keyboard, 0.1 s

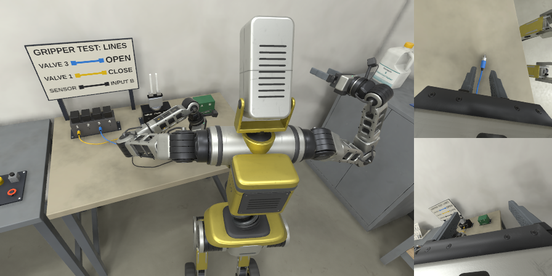R 462 409 837, -55 7 83, 82 24 53, 110. L 54 803 842, 38 92 -4, -10 0 -100, 30. Base. Camera 860, 5 68 73, 100 -7 0

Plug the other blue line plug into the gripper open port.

L> d5 f8
